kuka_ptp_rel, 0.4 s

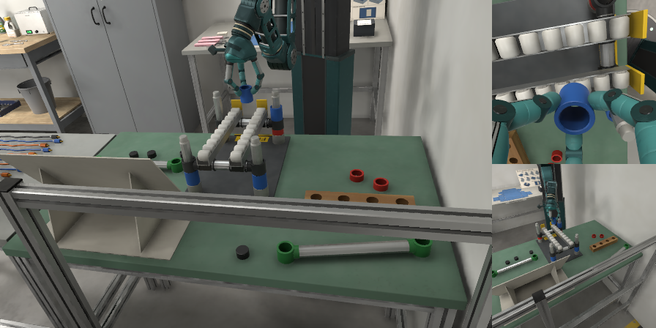R joints -18 5 144 -17 -110 -165, 370 65 232, 0 1 -100, -99 14 0, 33, tips 0 -24 152, 22 13 152, -22 13 152. Torso joints 811. Base. Camera 1109 865 664, -55 -63 -54, -70 71 -11

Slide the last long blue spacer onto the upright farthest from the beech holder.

PTP_REL {A1 19.42, A2 2.16, A3 0.40, A4 -1.71, A5 -1.45, A6 -0.33}
GRIP(18.4)
